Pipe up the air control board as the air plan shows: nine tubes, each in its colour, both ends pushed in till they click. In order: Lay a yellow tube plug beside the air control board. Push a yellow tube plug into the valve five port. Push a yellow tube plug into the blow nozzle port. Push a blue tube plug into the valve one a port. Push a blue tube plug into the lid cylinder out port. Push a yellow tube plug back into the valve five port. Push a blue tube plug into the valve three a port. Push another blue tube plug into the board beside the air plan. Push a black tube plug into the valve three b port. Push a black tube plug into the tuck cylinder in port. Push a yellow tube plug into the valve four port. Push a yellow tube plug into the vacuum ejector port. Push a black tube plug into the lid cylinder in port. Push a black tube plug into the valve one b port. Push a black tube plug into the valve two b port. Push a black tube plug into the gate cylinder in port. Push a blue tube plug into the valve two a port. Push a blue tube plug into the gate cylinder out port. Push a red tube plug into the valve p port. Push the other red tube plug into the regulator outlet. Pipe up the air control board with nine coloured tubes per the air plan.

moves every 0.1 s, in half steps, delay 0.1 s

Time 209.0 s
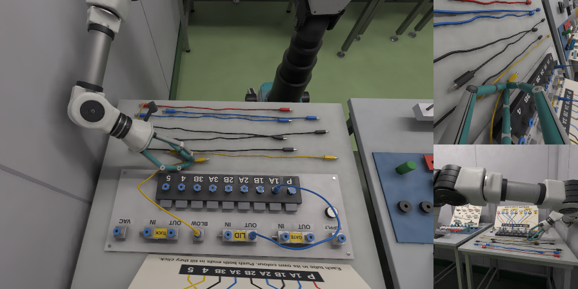C566 R481665314568572486528457414000t500496700i505504701m494505701e450586407

Rt500509496i487491494m514490494
Rt500516493i478486489m523484489
R504504502t500521491i473483486m528482485
hold
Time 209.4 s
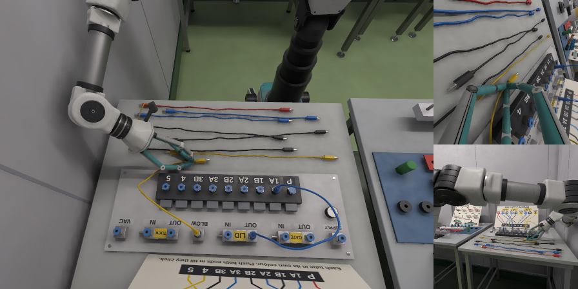C566 R481665314568572486528457414000t500497699i503504700m496505701e450586407

hold
R504496502
R504488502
R504482502
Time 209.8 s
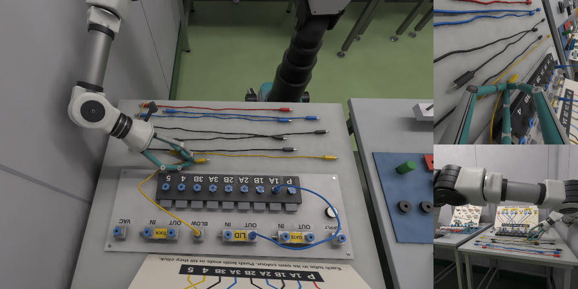C566 R481665314568572487528457414000t500497699i503504700m496505700e450586407

R504476504t500518492i478485488m523484488
R502476504t500512496i485489493m516489493
R502476504t500510496i488491494m514490494
R502476504
